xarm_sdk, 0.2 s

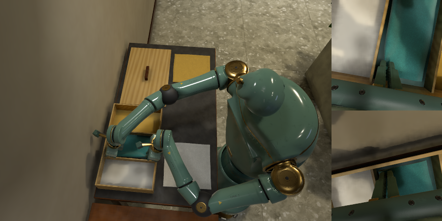R 728 -121 836, 29 -10 -95, -32 -95 0, 5. L 556 -62 836, 35 -12 -93, -33 -95 0, 6. Base. Camera 574 370 1958, -12 -50 -86, -97 23 0
right.set_servo_cartesian([727.7, -120.7, 836.1, 179.9, -17.7, -18.9])
right.set_gripper_position(42)
left.set_servo_cartesian([556.5, -62.3, 836.2, 180.0, -21.8, -19.0])
left.set_gripper_position(48)
base.move(0.0, 0.0, 0.0)

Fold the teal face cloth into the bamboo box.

right.set_servo_cartesian([727.6, -120.1, 828.3, 180.0, -17.7, -18.9])
right.set_gripper_position(60)
left.set_servo_cartesian([556.3, -61.7, 828.5, 179.9, -21.9, -19.1])
left.set_gripper_position(63)
base.move(0.1, 0.1, 0.0)
